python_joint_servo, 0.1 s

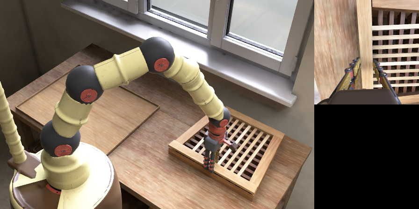R joints 36 28 37 84 0 31 -124, 499 -340 76, 0 0 -100, 100 -3 0, 39. Torso joints 263. Base. Camera -485 -761 1388, 59 43 -68, 58 -81 0
arm.servo_j([0.626, 0.488, 0.644, 1.468, -0.008, 0.537, -2.163])
arm.gripper.move(0.039)
torso.move(0.263)
base.move(0.000, 0.000, 0.000)

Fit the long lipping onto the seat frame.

arm.servo_j([0.631, 0.494, 0.640, 1.460, 0.009, 0.546, -2.182])
arm.gripper.move(0.031)
